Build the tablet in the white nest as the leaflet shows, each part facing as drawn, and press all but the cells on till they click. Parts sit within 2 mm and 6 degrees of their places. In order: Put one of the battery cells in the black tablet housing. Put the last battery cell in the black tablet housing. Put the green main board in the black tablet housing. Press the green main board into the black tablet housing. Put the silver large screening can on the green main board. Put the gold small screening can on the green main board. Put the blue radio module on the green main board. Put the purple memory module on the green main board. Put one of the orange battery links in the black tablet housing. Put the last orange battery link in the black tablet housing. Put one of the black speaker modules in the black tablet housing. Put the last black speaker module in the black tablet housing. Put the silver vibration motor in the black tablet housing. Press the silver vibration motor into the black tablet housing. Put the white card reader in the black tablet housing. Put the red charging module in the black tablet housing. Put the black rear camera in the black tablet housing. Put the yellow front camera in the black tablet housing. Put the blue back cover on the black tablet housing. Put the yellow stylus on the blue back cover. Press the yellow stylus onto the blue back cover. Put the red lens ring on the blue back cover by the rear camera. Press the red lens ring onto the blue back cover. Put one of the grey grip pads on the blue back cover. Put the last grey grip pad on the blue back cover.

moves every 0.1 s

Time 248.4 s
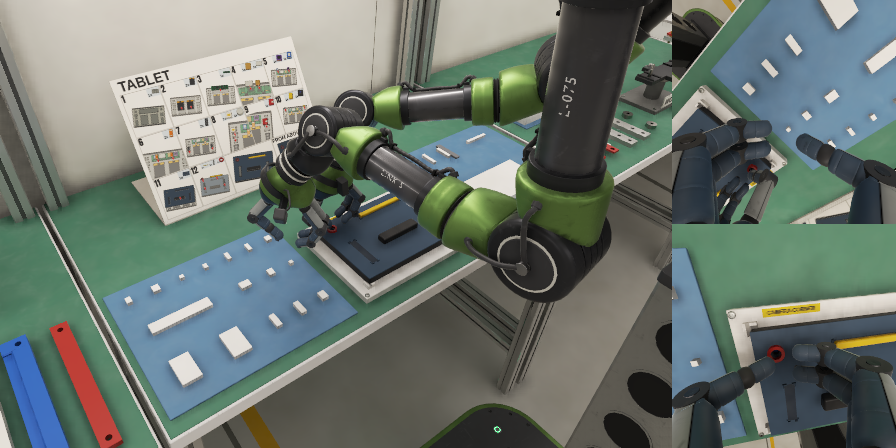C539 R503670454511599508580487559016t500483630i512516631m488515630e591585444 L482655424500600500402500518023t500520629i512480630m488480631e560598359

R502498501502500498500
hold
hold
hold
R501500499
R501502499
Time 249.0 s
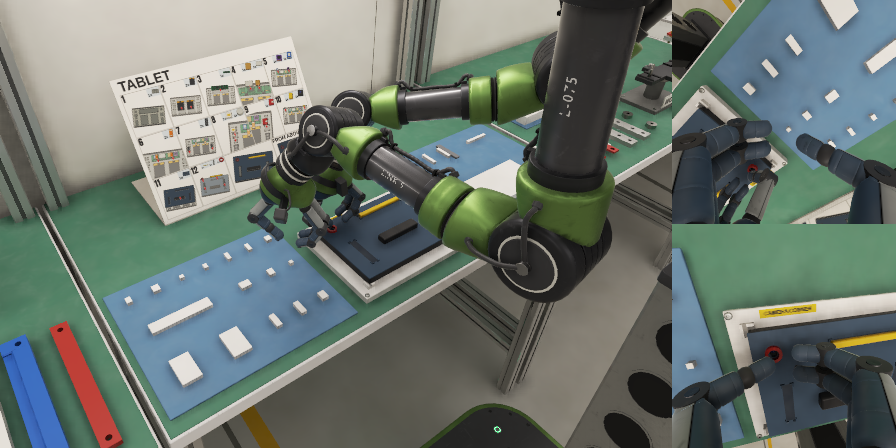C539 R503670455513599510579484559015t500483630i512516630m488515630e591585444 L482655424500600500402500518023t500520629i512480630m488480631e560598359

R501504499
R501505499
R501506500
R501506500
R501506500
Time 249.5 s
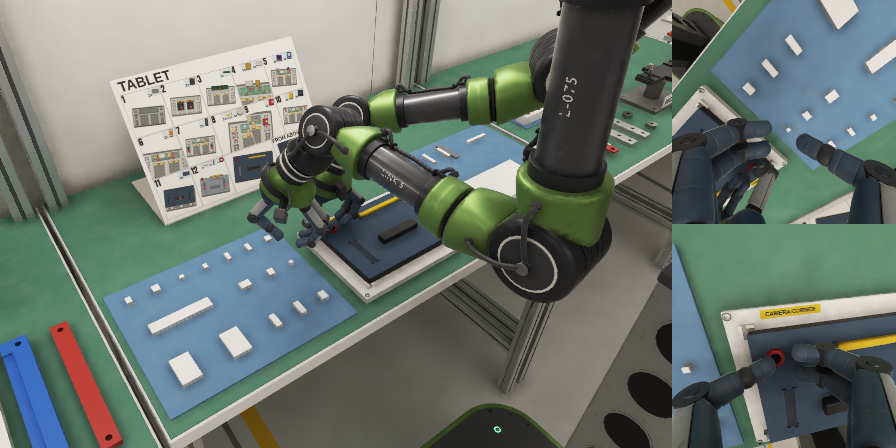C539 R503672454513599510579484559015t500483629i512516630m488515630e589584444 L482655424500600500402500518023t500520629i512480630m488480631e560598359

R502506500
R502506500
R502499500t500498501
Rt500497502
hold
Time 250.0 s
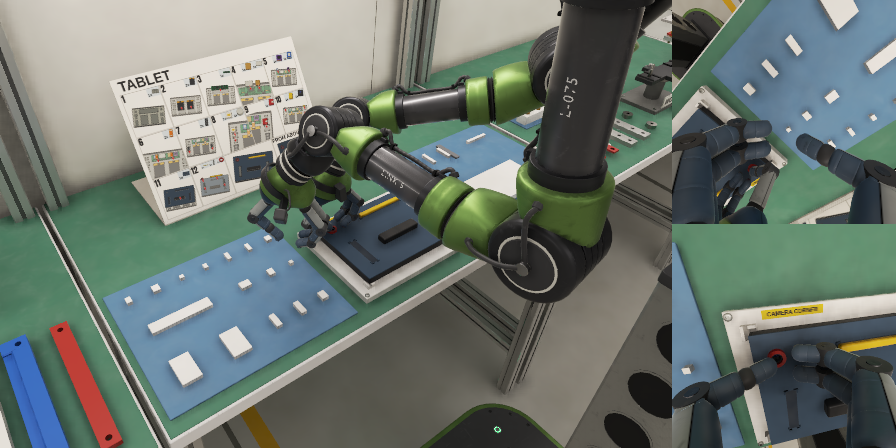C539 R502672454512599510579484559014t500484628i512516630m488515630e589584444 L482656424500600500402500518023t500520629i512480630m488480631e560598359

Rt500497502
Rt500497502
Rt500497502
R502499500t500497502
R502494500
R502489501500501500500t500497502
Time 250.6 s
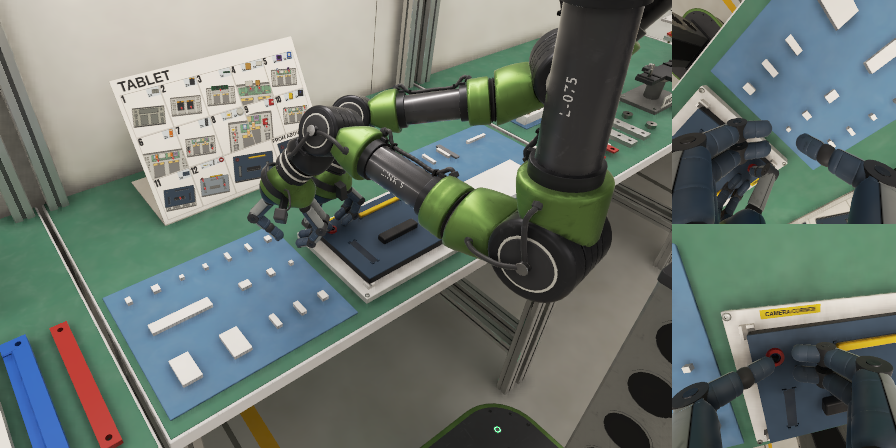C539 R503671455512599510579484559017t500482630i512516630m488515630e589584444 L482655424500600500402500518023t500520629i512480630m488480631e560598359

R508487509500504500500
R517488519500509500500t500497499i500504500m500505500
R529491533500514500500t500489498i500513500m500513500
R537493543500519500500t500489498i500514500m500514500
R542496550500522499500t500491499
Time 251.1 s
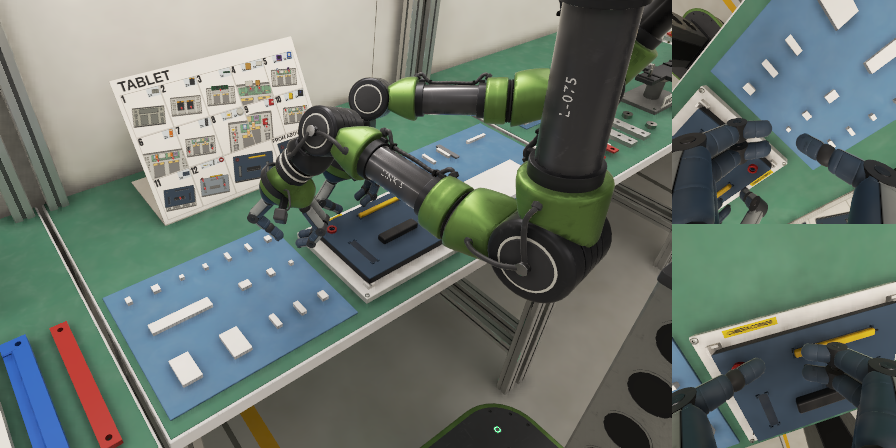C539 R512667466514599507589484544038t500471629i512527631m488527630e599589445 L482655424500600500402500518023t500520629i512480630m488480631e560598359

R543498552500523499500t500496500
R543499552500523499500
R543499552500522499500
R543499551501522500500
R544500552501523500500
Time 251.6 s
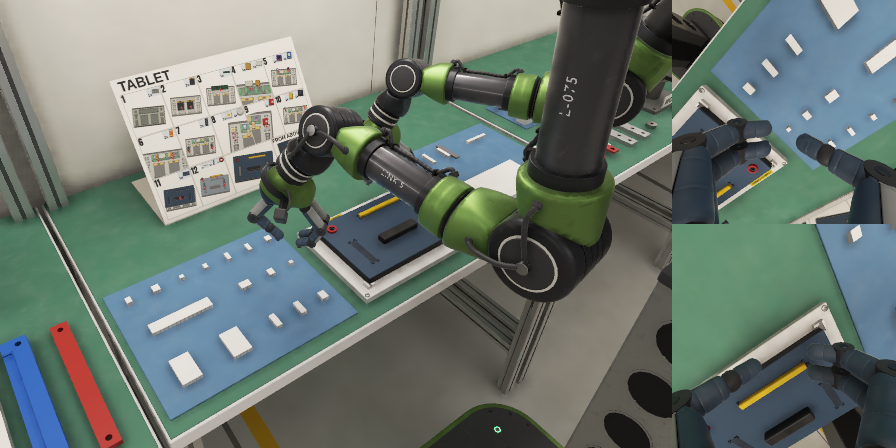C539 R530667488516599501598484512044t500469629i512530630m488530630e612594449 L482655424500600500402500518023t500520629i512480630m488480631e560598359

R544500552501523499500
R544500552500523499500
R543500552500522499500
R543500552501522499500
R543499552501523499500
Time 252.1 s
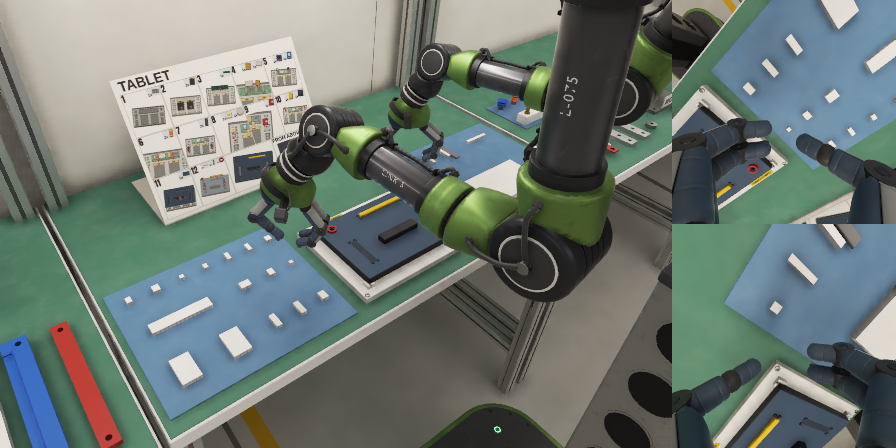C539 R548667511516599495596483479044t500469629i512530630m488530630e619595452 L483655424500600500402500518023t500520629i512480630m488480631e560598359

R544499551501523499500
R544499551500523499500
R543500551500522499500
R541500549501521499500
R537502543501519500500
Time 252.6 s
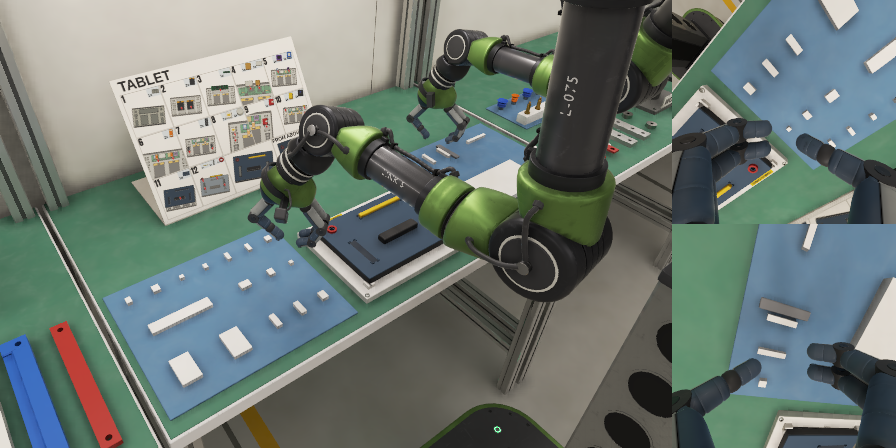C539 R566667533515598490584482448044t500469629i512530630m488530630e622594459 L483655424500600500402500518023t500520629i512480630m488480631e560598359

R530506535501516500500
R523511526501512500500
R515516514
R508518506
R503514500
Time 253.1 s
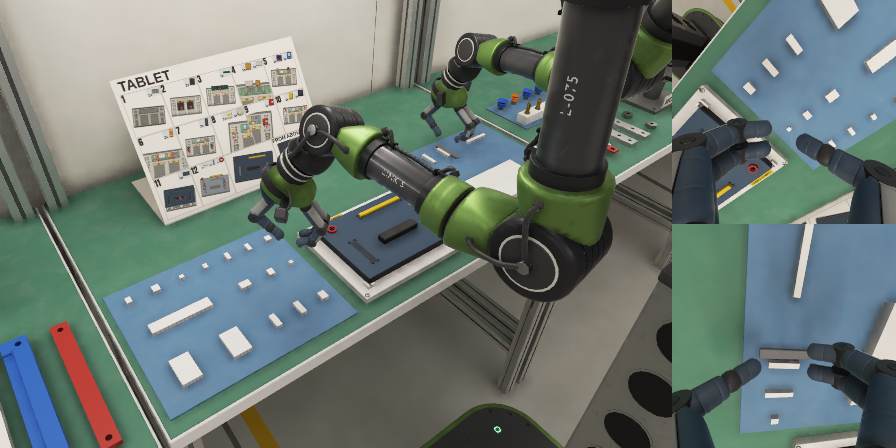C539 R574673541513598489576483438044t500469629i512530630m488530630e622593464 L483655424500600500402500518023t500520629i512480630m488480631e560598359

hold
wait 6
R500499499
hold
hold
R499504498500501499500
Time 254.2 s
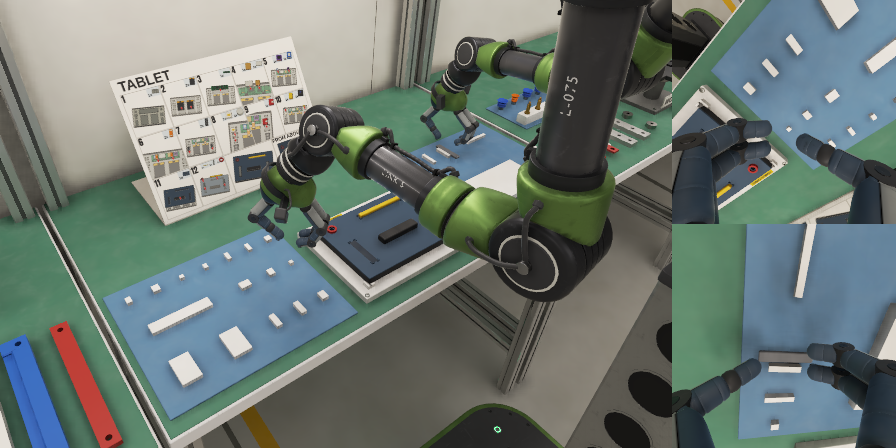C539 R574674541513599489576483438044t500469629i512530630m488530630e622592464 L483655424500600500402500518023t500520629i512480630m488480631e560598359

R499509497
R499511497
R500509498
R500506499
R501504499
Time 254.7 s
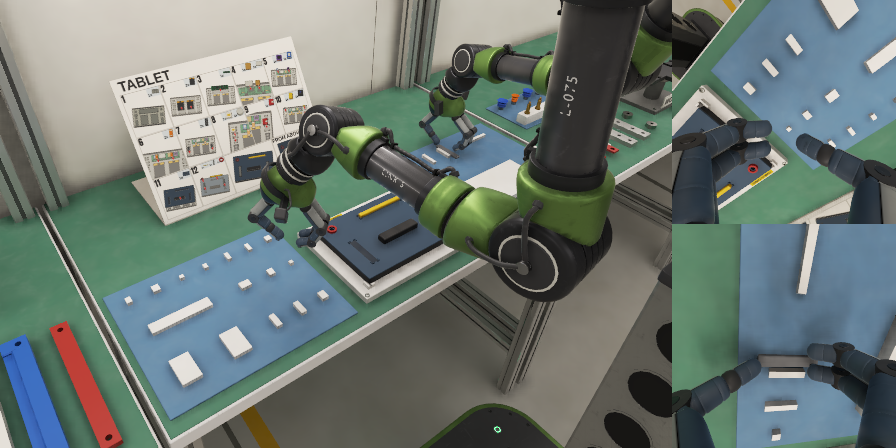C539 R574678540514598489575482437044t500469629i512530630m488530630e621592465 L483655424500600500402500518023t500520629i512480630m488480631e560598359

R503502497
R505501494
R507500491
R508501490
R508501490
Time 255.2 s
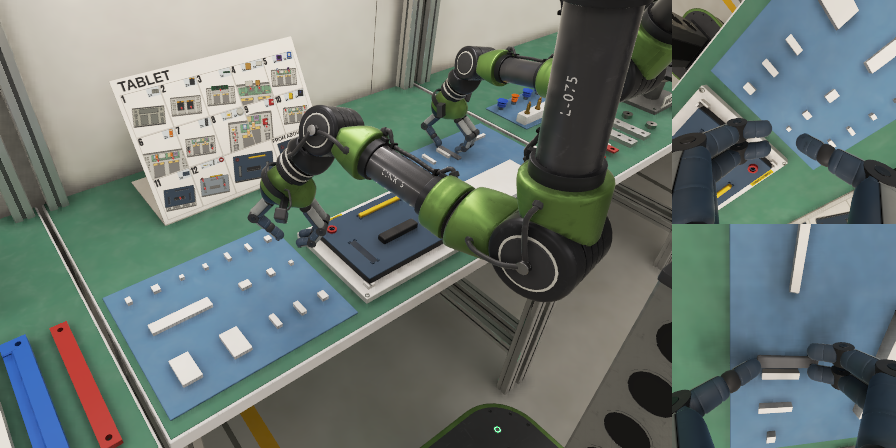C539 R575679539514598489576482437044t500469629i512530630m488530630e623593463 L483655424500600500402500518023t500520629i512480630m488480631e560598359

R508501490t500500501
R508501490
R508501489
R508501489
R508501490
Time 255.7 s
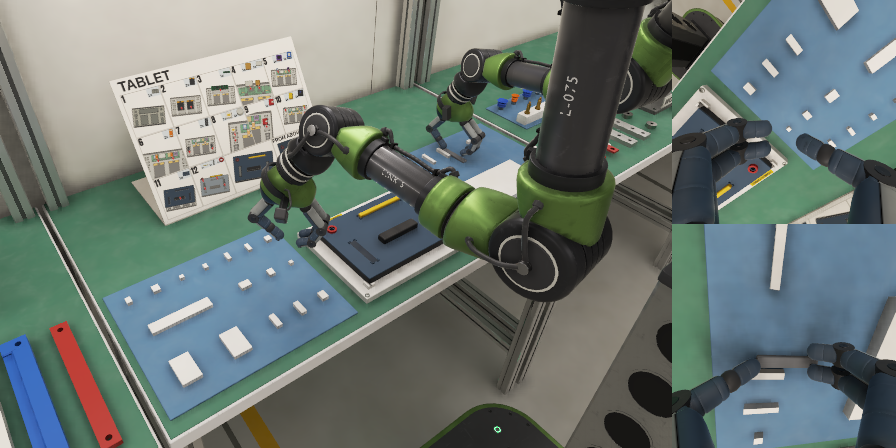C539 R578678535514598489576483437044t500468630i512530630m488530630e625595459 L483655424500600500402500518023t500520629i512480630m488480631e560598359

R506501492
hold
hold
hold
R501500499t500501500
R500499500499499500500
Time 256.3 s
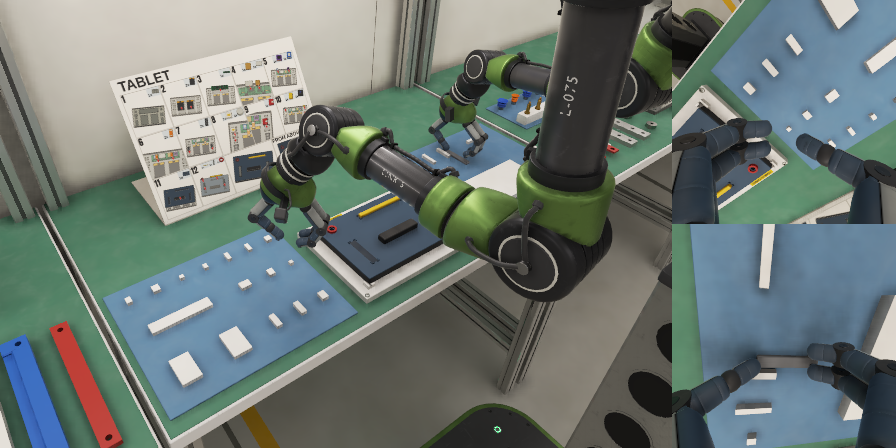C539 R579678534514598489576483437044t500469630i512530630m488530630e626595457 L483655424500600500402500518023t500520629i512480630m488480631e560598359

R500494501
R501488500499499500500
R508481500500494501500
R519478497501488501500t500505500i500496500m500496500
R533481495502479503500t500511500i500489500m500489500
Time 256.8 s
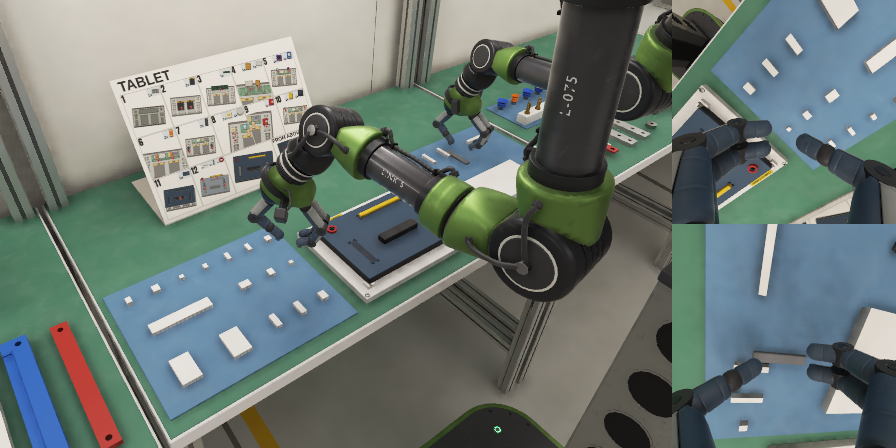C539 R582672534514599490581483444040t500471630i512529630m488528630e628596456 L483655424500600500402500518023t500520629i512480630m488480631e560598359

R543486493502472504500t500502499i500498500m500498500
R550492492502467505500t500502500i500498500m500498500
R552496492501465505500t500501500i500499500m500500501
R553499491501465505500t500505499i500497499m500497499
R553499492500465505500t500503500i500497500m500497500
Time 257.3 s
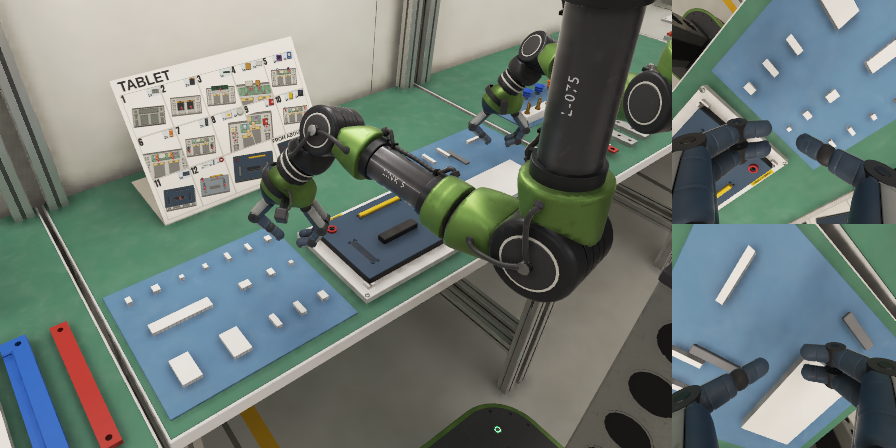C539 R603670531509600498599491488028t500478629i512523630m488523630e636598447 L483655424500600500402500518023t500520629i512480630m488480631e560598359

R553499491500465505500t500501500
R552499492500465505500t500502500
R549500492499467505500t500502500i500497500m500497500
R545501493498470504500i500499500m500499500
R537503494498476503500t500503498i500497499m500497499
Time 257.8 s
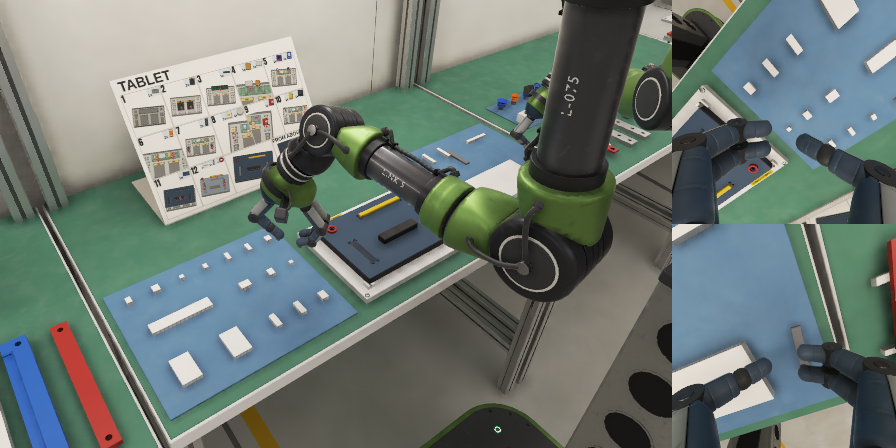C539 R624670527501600501593499536024t500480629i512521630m488521630e640598448 L483655424500600500402500518023t500520629i512480630m488480631e560598359

R528506496498482502500t500501500i500499500m500499500
R517509497499489500500t500502499i500498499m500498499
R508510498t500499501i500500501m500500501
R503508499i500499501m500499501
Rm500500501
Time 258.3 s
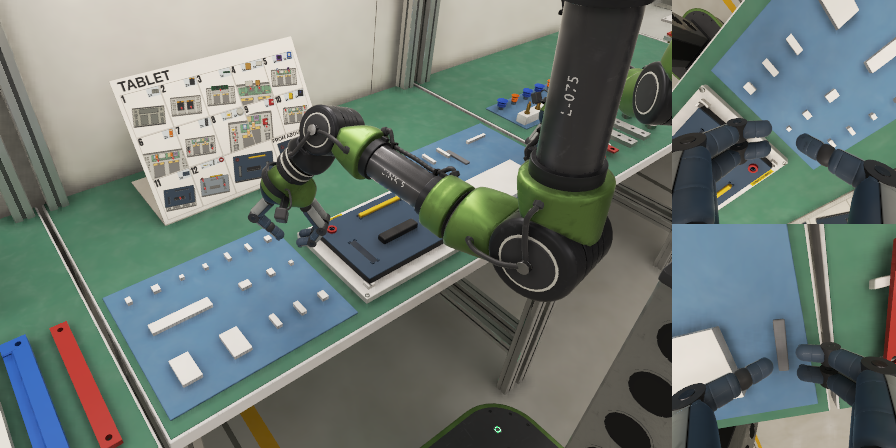C539 R630674527500600500588500548022t500481629i512520631m488519631e641598451 L483655424500600500402500518023t500520629i512480630m488480631e560598359

hold
hold
R500505499500499500500t500503501i500496500m500496500
R499511500t500501499i500498499m500498499
R499515500500499501500t500503500i500497500m500497500
R499514499t500502499i500498499m500499499
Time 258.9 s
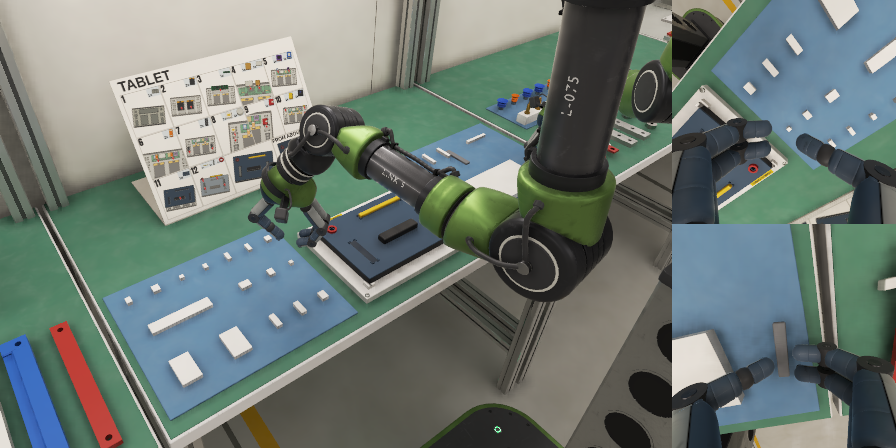C539 R629677527500600499587500549017t500482629i512517630m488517630e641597453 L483655424500600500402500518023t500520629i512480630m488480631e560598359

R500510499t500504499i500497499m500497499
R501507499t500501500i500499500m500499500
Rt500502499i500498499m500498499
R500501499t500504501i500496501m500496501
hold
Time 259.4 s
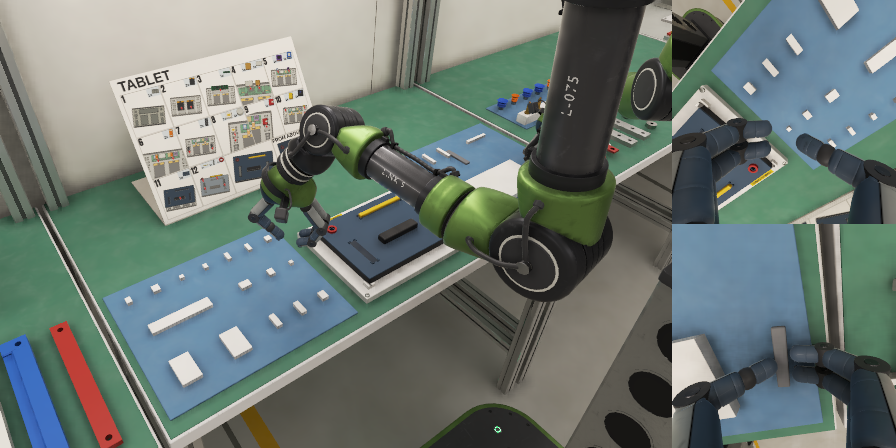C539 R630680527500600500587501549011t500486628i512514630m488514630e641597454 L483655424500600500402500518023t500520629i512480630m488480631e560598359

Ri500496501m500496501
Rt500499501i500499500m500495500
Ri500500499m500495500
Rt500502499i500498499m500499499
Rt500505497i500497498m500498498
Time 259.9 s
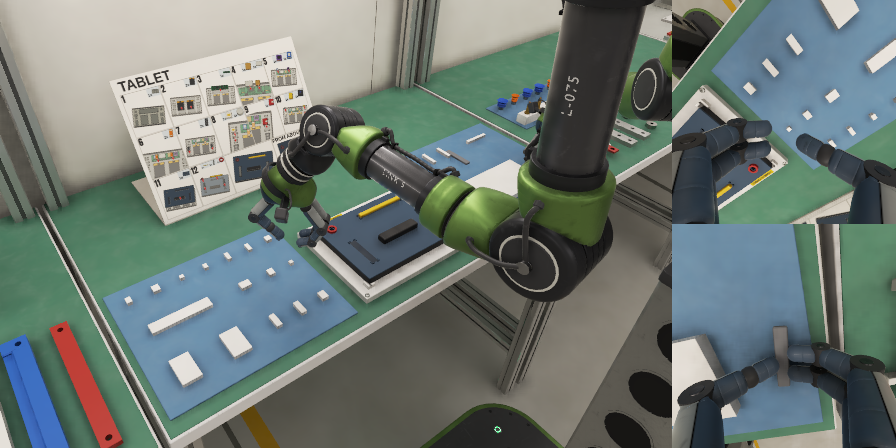C539 R629680527500600500587501549007t500487630i512512630m488510631e641597454 L483655424500600500402500518023t500520629i512480630m488480631e560598359

R500498499m500499498
R500494499t500504498
R495483495m500498499
R486467488501499500500
R474462478
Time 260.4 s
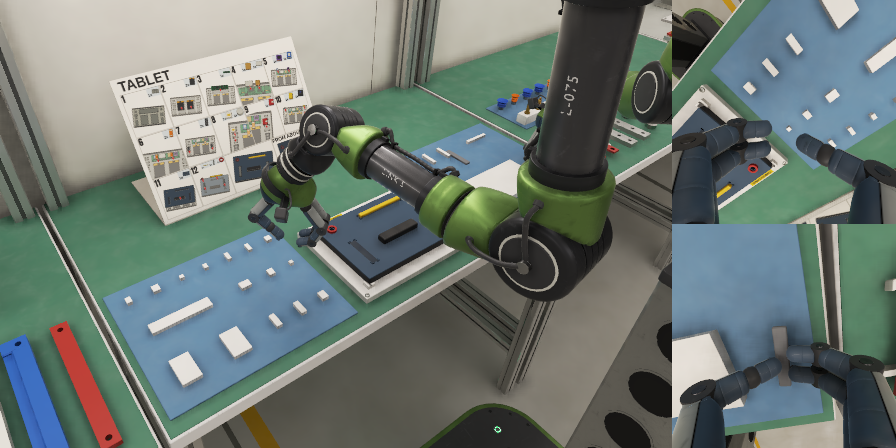C539 R628675526500600500587500549005t500489628i512511630m488511630e641598451 L483655425500600500402500518023t500520629i512480630m488480631e560598359

R462469467500498500500
R454482460500498500500
R449492458500497500500
R448497458
R449499458499498501500
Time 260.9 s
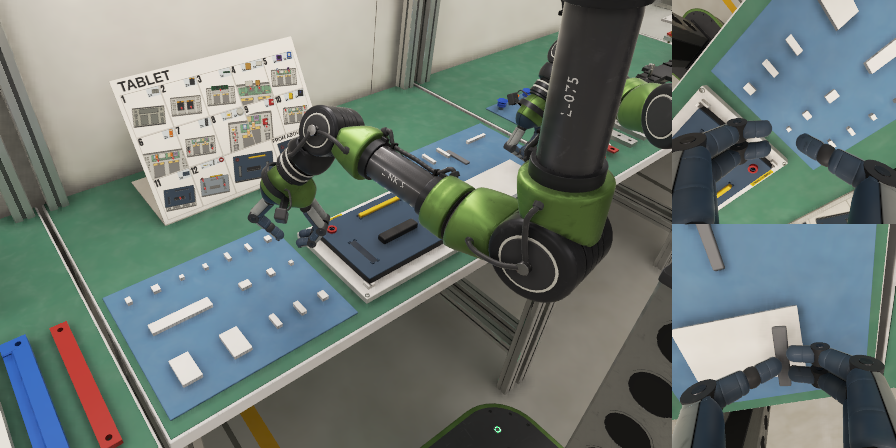C539 R609667511501600501586499552005t500489628i512511630m488511630e640599436 L483655424500600500402500518023t500520629i512480630m488480631e560598359

R449499457499498501500
R449499457499497501500
R449499457500497501500
R449500457
R449500457500498501500
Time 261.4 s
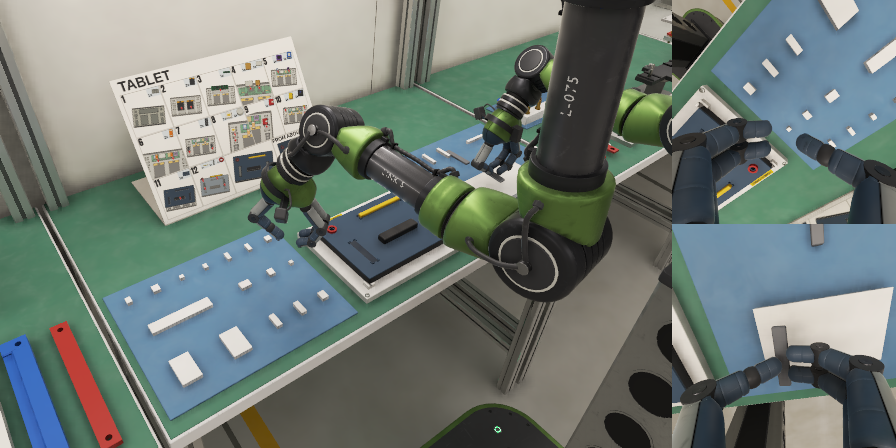C539 R587667493501600500584499555004t500489628i512511630m488511630e643599428 L483655424500600500402500518023t500520629i512480630m488480631e560598359

R448500457500498501500
R448500457500497501500
R448500457
R451500459499498501500
R454500462499498501500
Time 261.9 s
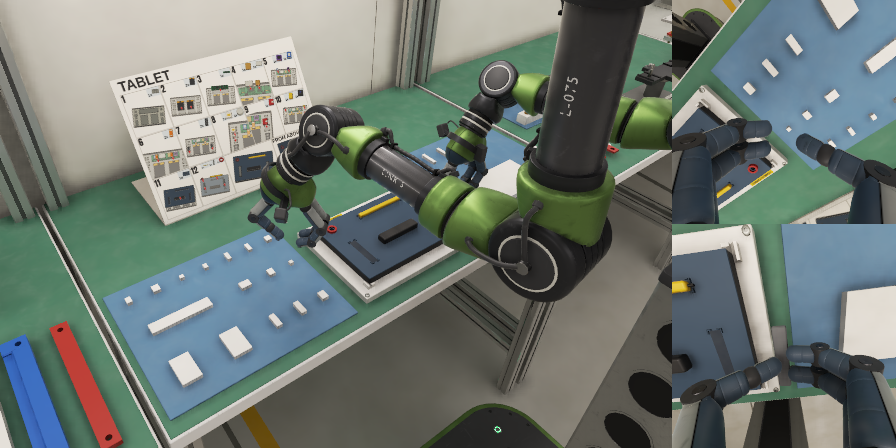C539 R565667475501600500582499557004t500489629i512511630m488511630e644599430 L483655424500600500402500518023t500520629i512480630m488480631e560598359

R460502467
R468505474500498502500
R479509482
R489512490
R496510496
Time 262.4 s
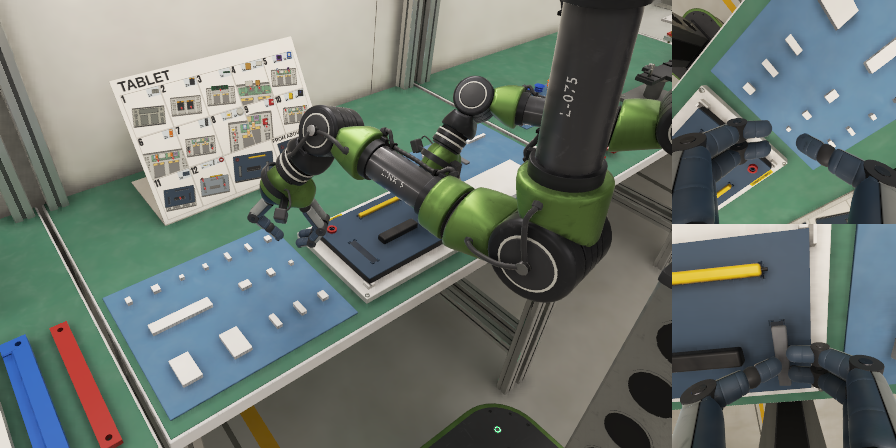C539 R552670464500600500580500559004t500489629i512511630m488511630e641599434 L483655424500600500402500518023t500520629i512480630m488480631e560598359

R500506499
hold
hold
hold
hold
R500501499500501500500
